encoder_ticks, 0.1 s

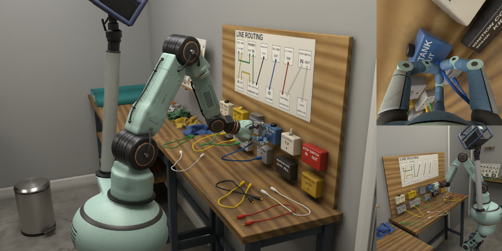R joints -22 21 127 -146 45 -18, 566 140 157, 91 -3 -41, -41 1 -91, 6, tips 0 -6 128, 13 3 132, -12 7 132. Torso joints 280. Base. Camera -280 -1251 714, 32 90 -29, 94 -35 -2
1794,2288,3491,381,2557,1849,6,0,-6,128,13,3,132,-12,7,132,280,0,0,2048

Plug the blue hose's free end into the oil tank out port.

1795,2295,3481,381,2556,1847,4,0,2,122,-13,-6,109,12,-7,108,280,0,0,2048
